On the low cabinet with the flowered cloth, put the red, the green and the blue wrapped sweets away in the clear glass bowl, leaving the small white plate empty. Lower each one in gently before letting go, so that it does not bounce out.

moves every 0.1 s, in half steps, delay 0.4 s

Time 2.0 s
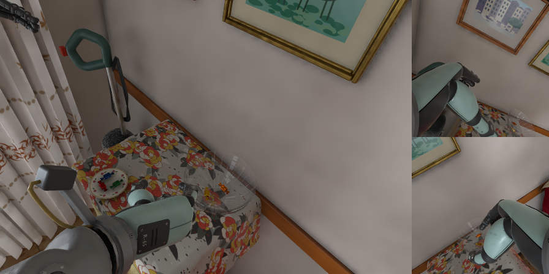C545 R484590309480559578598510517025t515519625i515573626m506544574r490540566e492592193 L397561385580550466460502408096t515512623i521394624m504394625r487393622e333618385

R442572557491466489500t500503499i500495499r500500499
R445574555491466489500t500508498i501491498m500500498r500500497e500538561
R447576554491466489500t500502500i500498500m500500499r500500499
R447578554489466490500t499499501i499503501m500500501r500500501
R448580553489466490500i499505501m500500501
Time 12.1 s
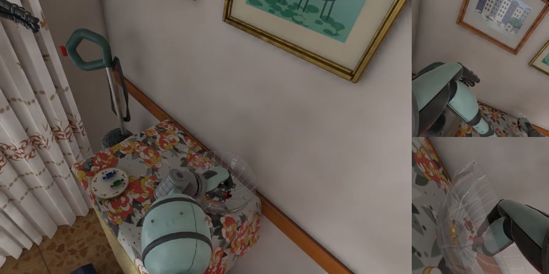C545 R527650344552585494552474581008t515531625i516564626m507544566r490541558e494598243 L397561385580549466460501408096t515512623i521394624m504394625r487393622e333618385

R493482497m500500502
R492464498m500500502
R488438500m499500502
R486418500m499500502
R483402499498496501500m500500502e502466511
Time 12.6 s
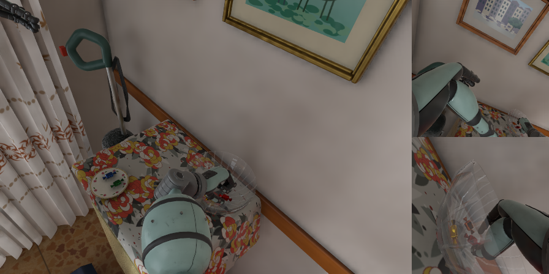C545 R527650344552585494552474581014t515526624i515567625m507544569r490540565e494597243 L397561385580550466460501408096t515512623i521394624m504394625r487393622e333618385

R478396499498490501500m500500502
R471396499494480499500m500500502
R460402499492472498500m500500502 L496498498
R439416500492470498500
R419434503492468498500
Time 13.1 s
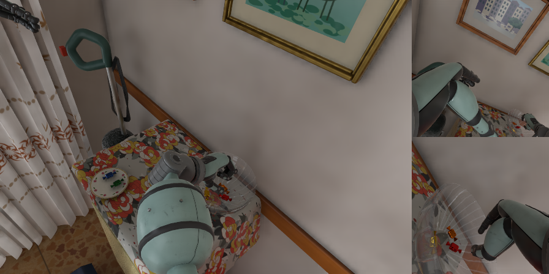C545 R524630345552585495550474583014t515526624i515567625m506544572r490540566e496588242 L397561385580549466460501408096t515512623i521394624m504394625r487393622e333618385

R405460502492468498500
R396480503492468498500
R392494504491468501500
R392498504490468499500
R391498502492468498500
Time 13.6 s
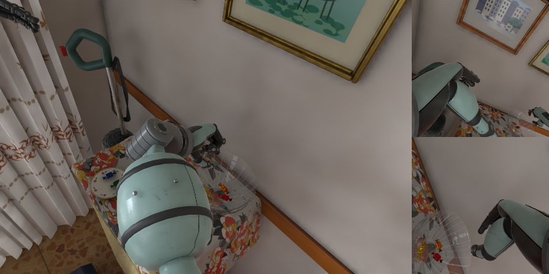C545 R506608346555584504524480595014t515526624i515567625m506543574r490540566e496577239 L397561385580549466460502408096t515512623i521394624m504394625r487393622e333618385

R391498502492468498500
R392498504493468500500
R392500504492468498500
R392508504490468499500
R394518504490468499500
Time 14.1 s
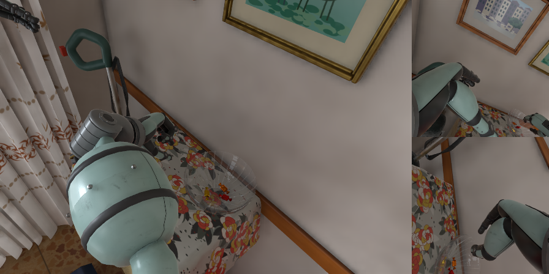C545 R478608347554583514495487599014t515526624i515567625m506543574r490540566e495574244 L397561385580550466460501408096t515512623i521394624m504394625r487393622e333618385

R403538503492468498500
R414556502492468498500
R432578500493468500500
R453588501493470500500
R473590498493474500500e499536503
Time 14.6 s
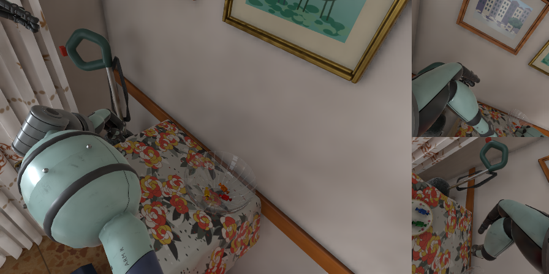C545 R453610348550584521469495595014t515526624i515567625m506543574r490540566e492573255 L397561385580549466460501408096t515512623i521394624m504394625r487393622e333618385

R486584497494480499500e502508499
R495566496497488499500e498500504
R496548498e499506503
R496526498e500510500
Re500510500
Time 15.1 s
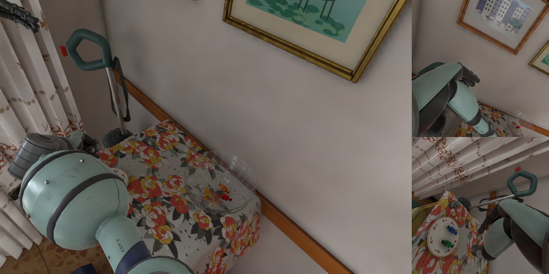C545 R440632349545585528445501584014t515526624i515567625m506543574r490540566e490580259 L397561385580550466460501408096t515512623i521394624m504394625r487393622e333618385

hold
hold
R510520505500490500500e501488497
R523542514499482498500e500474500
R528550515499480498500e495474508
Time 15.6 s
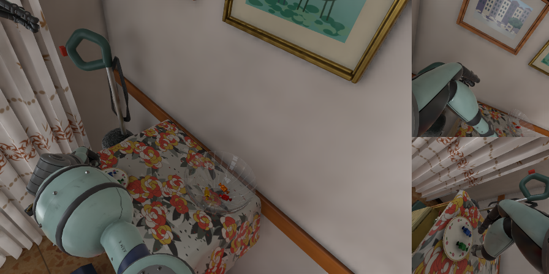C545 R440641349544585529442502581014t515526624i515567625m506543574r490540566e490581259 L397561385580550466460501408096t515512623i521394624m504394625r487393622e333618385

R521544511500482500500e493480511
R513536506e492490514
R507530503498496501500
R502520503
R498520501
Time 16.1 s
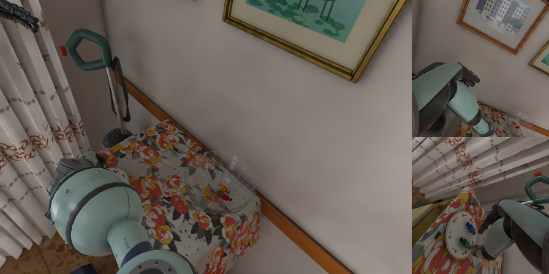C545 R444649352541585534433503574014t515526624i515567625m506543574r490540566e490576259 L397561385580550466460501408096t515512623i521394624m504394625r487393622e333618385

R493514504
R488508507
R489506505
R494506501
Rt500501501
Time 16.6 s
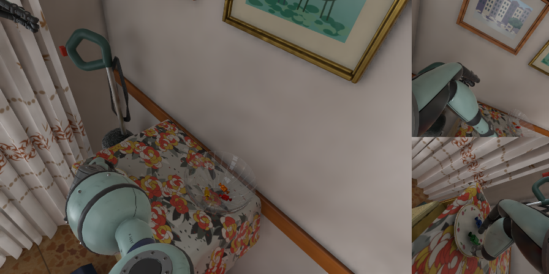C545 R446656354539585534431503572014t515526624i515567625m506543574r490540566e489578261 L397561385580550466460502408096t515512623i521394624m504394625r487393622e333618385

Rt501501501
hold
hold
Rt502499500
hold
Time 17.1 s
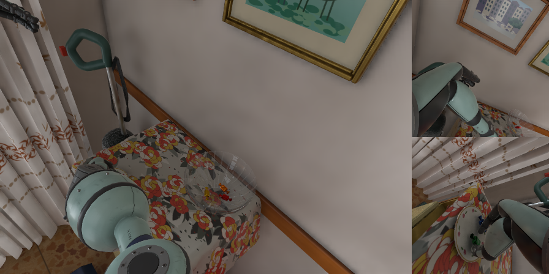C545 R445657355540585534431503572014t514527624i515567625m506543574r490540566e488579263 L397561385580549466460502408096t515512623i521394624m504394625r487393622e333618385

hold
R498500497t501503500i500498500
Rt501505500i500496500
R498498497
Rt500504500i500496500
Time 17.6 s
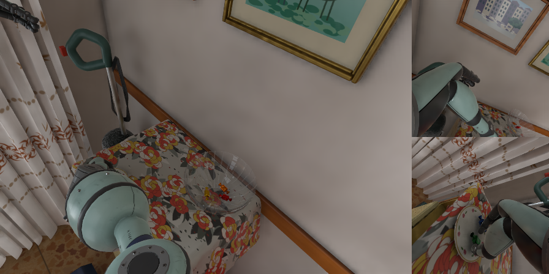C545 R445657355540585534431503572013t514528624i515567625m506543574r490540566e488579263 L397561385580549466460501408096t515512623i521394624m504394625r487393622e333618385

Rt500504500i500496500
Rt500504500i501496500
Rt500501500i500499500
Rt501505498i501495498m500500499r500500499
Rt501509497i501491497m500500497r500500497
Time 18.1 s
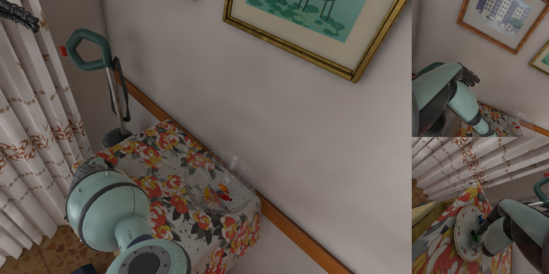C545 R445657355539585534431503572005t515534624i515563625m506543574r490540566e488579262 L397561385580549466460501408096t515512623i521394624m504394625r487393622e333618385

Rt501511496i501490496
Ri502490497m500500497r500500497
Rm500500497r500500497
Rm500500497
Ri501490497m500500497r500501497
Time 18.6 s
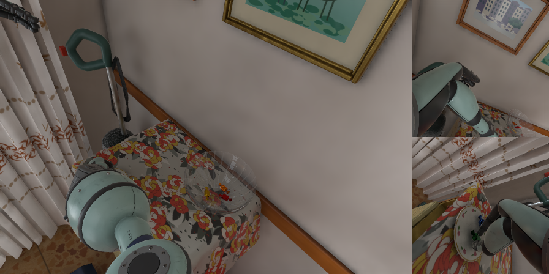C545 R445657355539585534431503572003t515535624i516561625m506544572r490540563e488579262 L397561385580550466460501408096t515512623i521394624m504394625r487393622e333618385

R496502498
R495502496m500500497r500501497
hold
Rm500500497r500501498
R498500497
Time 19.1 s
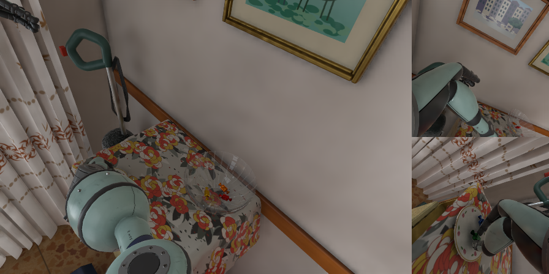C545 R445657355539585534431503572002t515535624i516561625m507544567r490541559e488579262 L397561385580550466460501408096t515512623i521394624m504394625r487393622e333618385

hold
R501494497m500501499r500501499
R505482497
R512462497
R518440496503504501500e495432496
R530422495504512502500e494420490
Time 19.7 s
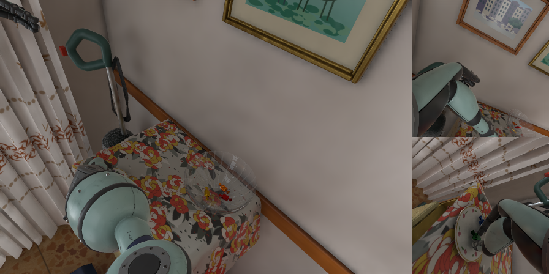C545 R445657355539585534431503572002t515535624i516561625m507544564r490543556e488579262 L397561385580550466460501408096t515512623i521394624m504394625r487393622e333618385

R542412495508524505500e502438473
R553412495509532506500
R565418495511534507500
R578432496511534507500
R588448495511536507500
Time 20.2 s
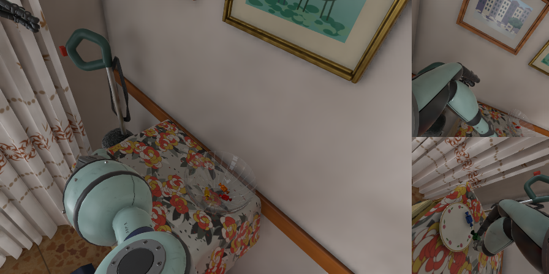C545 R451643355541585534435500576003t515535624i516561625m507545563r490543555e489564257 L397561385580549466460501408096t515512623i521394624m504394625r487393622e333618385

R596464495511536507500
R602480493510534505500
R603492492510534505500
R606500493511536507500
R602508493511534507500
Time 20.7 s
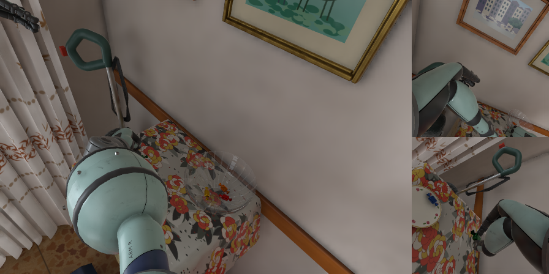C545 R472625354545585529463488592003t515535624i516561625m507545563r490543555e493560245 L397561385580549466460501408096t515512623i521394624m504394625r487393622e333618385

R594516496510530505500
R578522496509524504500
R558526495506516501500
R535520495
R514510496
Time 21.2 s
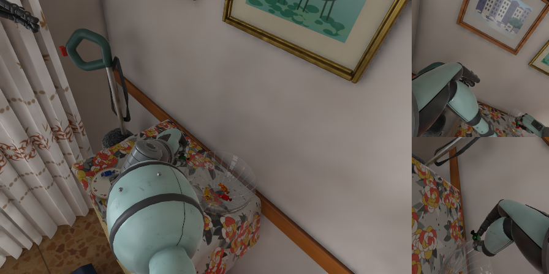C545 R500624353547585523494477597003t515535624i516561625m507545563r490543555e496567238 L397561385580550466460501408096t515512623i521394624m504394625r487393622e333618385

hold
hold
hold
hold
R508530502500502500500
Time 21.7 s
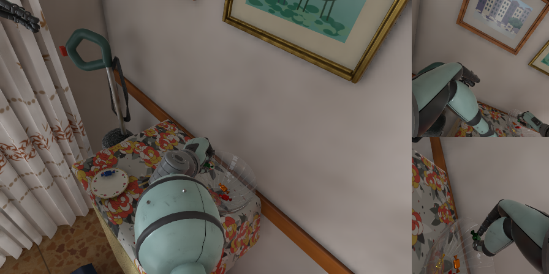C545 R511629353548585521503474597003t515535624i516561625m507545563r490543555e496571238 L397561385580550466460502408096t515512623i521394624m504394625r487393622e333618385

R519562507
R521574508
R518564506
R511548503
R504534500
R502522499
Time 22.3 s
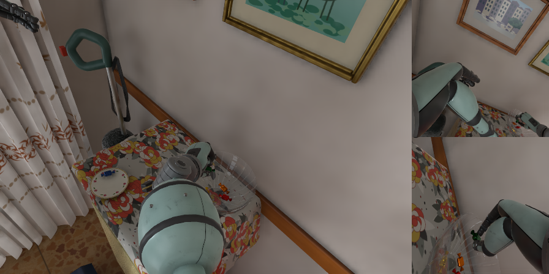C545 R514637354548585521504474597003t515535624i516561625m507545563r490543555e496578240 L397561385580549466460502408096t515512623i521394624m504394625r487393622e333618385

R501518497
hold
Rt502510497
R496500498
R496500498
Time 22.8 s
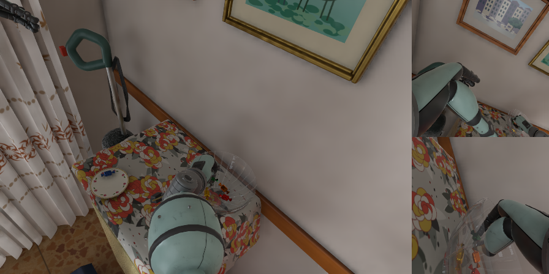C545 R517648355548585521504474596003t515535624i516561625m507545563r490543555e496585242 L397561385580549466460502408096t515512623i521394624m504394625r487393622e333618385

Rt501507498i501493498
R498502497t500502499i500497499
R498504497t499500500i500501500
Rt500499500
R496500498i500501500
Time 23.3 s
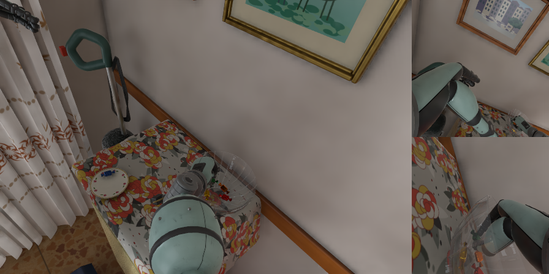C545 R517649355548585521504474596003t516535624i516561625m507545563r490543555e496585242 L397561385580549466460502408096t515512623i521394624m504394625r487393622e333618385

Rt500499500i500501500
Rt500497500i500503500
hold
Rt500496500m500500502r500499502
Rt500497500m500499506r500499505
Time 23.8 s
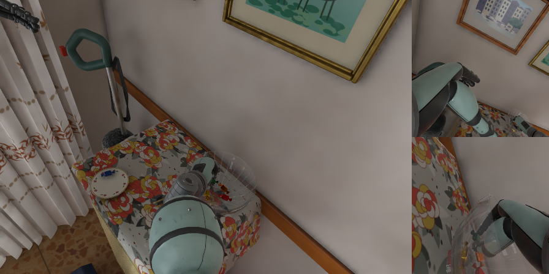C545 R517650355548585521504474596006t515533624i516563625m507545563r490543555e496585242 L397561385580550466460501408096t515512623i521394624m504394625r487393622e333618385

Rt500497500m500500506r500499505
R496498498m500500503r500499505
R492484495i500501500m500500502r500499505
R489468493i499501500m499500502r500499504
R485442491r500499503
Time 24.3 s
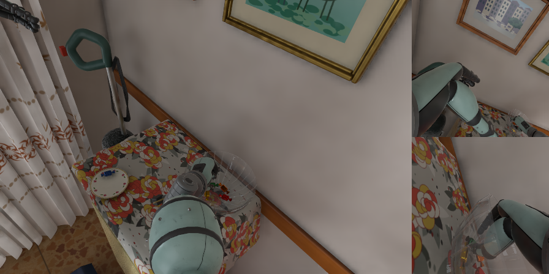C545 R517650355548585521504474596012t515528624i516566625m507544568r490542560e496585242 L397561385580550466460501408096t515512623i521394624m504394625r487393622e333618385

R477422489m500500502
R462412488500496500500m500500502
R444416490497488499500m500500502
R426432491493480497500m500500502
R411450497492474495500m500500502
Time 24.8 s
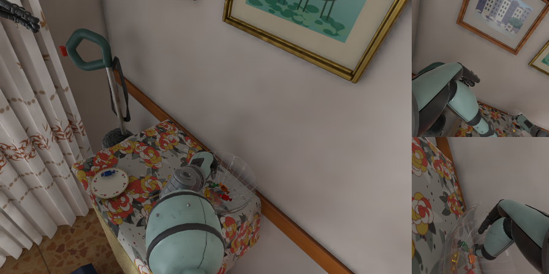C545 R514639354548585521504474596014t515527624i515567625m506544571r490540566e496578239 L397561385580550466460501408096t515512623i521394624m504394625r487393622e333618385

R398472499491472494500
R394488500491472494500
R392500501492470495500
R393506503492470495500
R395512502492472495500
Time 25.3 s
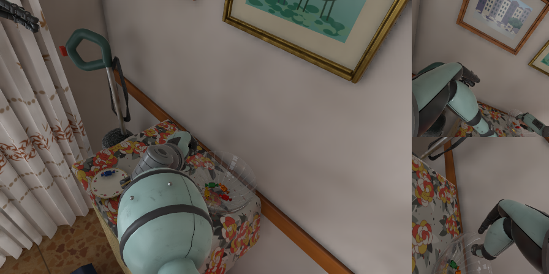C545 R495623353547584526486478597013t515527624i515567625m506544574r490540566e495566238 L397561385580549466460502408096t515512623i521394624m504394625r487393622e333618385

R394518500492470495500
R395524502492470495500
R398532502491470494500
R402540502491472494500
R404546501492472495500
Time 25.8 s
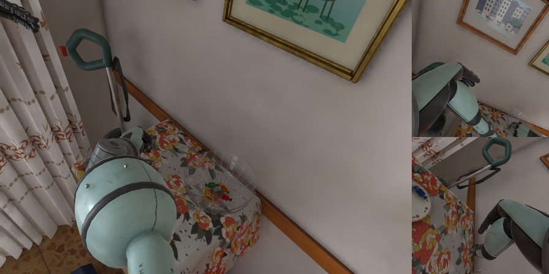C545 R465626354543584533457487589013t515527624i515567625m506544574r490540566e493563245 L397561385580550466460501408096t515512623i521394624m504394625r487393622e333618385

R415546499493474497500
R427542500493478497500
R443536500496488498500
R458528500499494498500
R477514498
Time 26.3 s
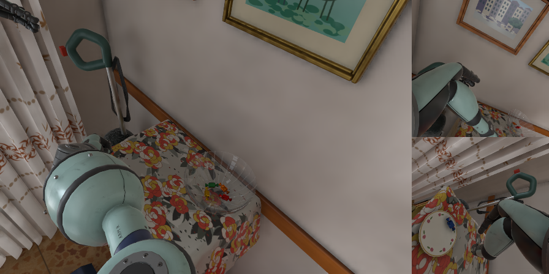C545 R442636355539584537437495578013t515527624i515567625m506544574r490540566e489566259 L397561385580550466460501408096t515512623i521394624m504394625r487393622e333618385

R491504496
hold
hold
R505518508500510507500
R510536520500520512500
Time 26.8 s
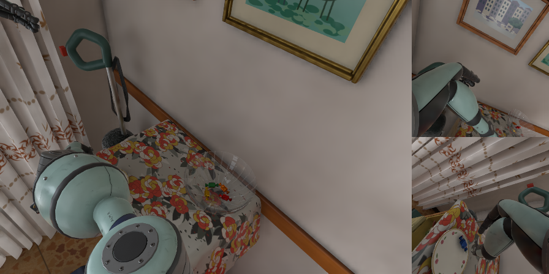C545 R433642355538584538432497574013t515527624i515567625m506544574r490540566e486570265 L397561385580550466460501408096t515512623i521394624m504394625r487393622e333618385

R514544522500522514500
R513540520501520513500
R510534513501514509500
R503528505
R501520502
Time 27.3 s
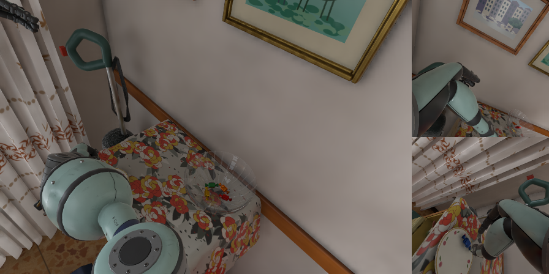C545 R435648358535587534441493581013t515527624i515567625m506544574r490540566e486578266 L397561385580550466460501408096t515512623i521394624m504394625r487393622e333618385

R502516499
R505512492
R505510485
R503508486
R500506493500502500500
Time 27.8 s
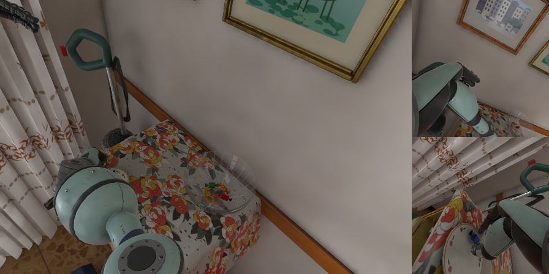C545 R438655361534588532447490584013t515527624i515567625m506544574r490540566e486585267 L397561385580549466460502408096t515512623i521394624m504394625r487393622e333618385

Rt501501500i501497500
Rt501505499i501493498m500500498r500500498
Rm500500497r500500497
Rt501497501i499502501m500500501r500500501
Rt501494502i499505502
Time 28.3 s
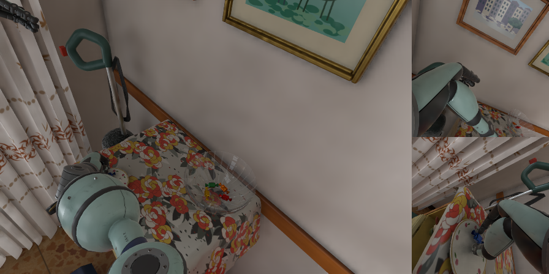C545 R439657359534588532447490584011t514529624i515566625m506544574r490540566e487587265 L396561385580549466460502408096t515512623i521394624m504394625r487393622e333618385

Rt502493502
Rt502497501i500499500
Rt501502501i500496500
R499502498t501504500i500495500
Ri500495500
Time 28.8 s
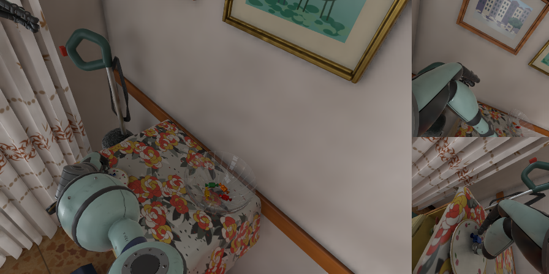C545 R439657359534588532447490584010t514530624i515565625m506544574r490540566e487587265 L397561385580549466460502408096t515512623i521394624m504394625r487393622e333618385

R499502498t502505500i501495500
Rt502501500i500499500
Rt502505499i501495498m500500499r500500499
Rt502509497i501491496m500500497r500500497
Rt503511496i502489496
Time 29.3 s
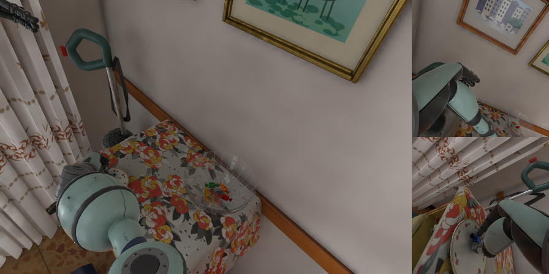C545 R439657359534588532447490584005t513532624i515560626m506544574r490540566e487587265 L397561385580550466460502408096t515512623i521394624m504394625r487393622e333618385

Rm500500497r500500497
Rm500500497r500500497
Rm500500497
Rm500500497r500500497
R497498499
